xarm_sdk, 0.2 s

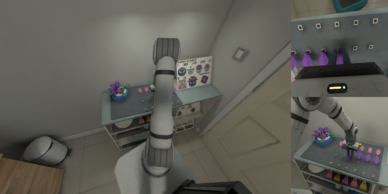R 475 -295 70, -5 2 -100, 27 96 1, 18. Camera -8 109 724, 58 -35 -73, -51 -86 0
arm.set_servo_cartesian([474.9, -295.3, 69.8, 179.7, -3.1, 164.5])
arm.set_gripper_position(137)

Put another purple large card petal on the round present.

arm.set_servo_cartesian([474.0, -296.9, 64.5, 180.2, -3.1, 164.1])
